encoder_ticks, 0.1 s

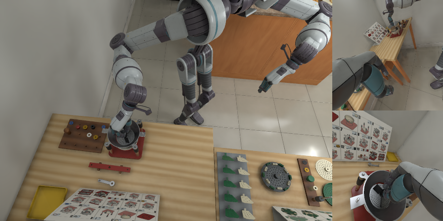R joints -42 26 65 132 27 -91 65, 112 -737 160, 0 0 -100, 1 -100 0, 4, tips 22 46 153, 33 71 155, 9 70 154. L joints 77 52 -75 133 85 -60 -15, 414 23 226, -2 -2 -100, 2 100 -2, 23, tips 21 -28 153, 22 -88 154, 9 -54 93. Torso joints 544. Base. Camera 552 -855 1113, -36 34 -87, 64 77 3
1572,2338,2790,3548,2350,1017,2789,4,22,46,153,33,71,155,9,70,154,2922,2638,1194,3562,3016,1369,1881,23,21,-28,153,22,-88,154,9,-54,93,544,0,0,2048

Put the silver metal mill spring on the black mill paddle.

1573,2337,2786,3546,2347,1021,2789,0,22,54,152,33,66,154,9,66,153,2922,2638,1194,3562,3016,1369,1881,23,21,-28,153,22,-89,154,9,-54,93,544,0,0,2048
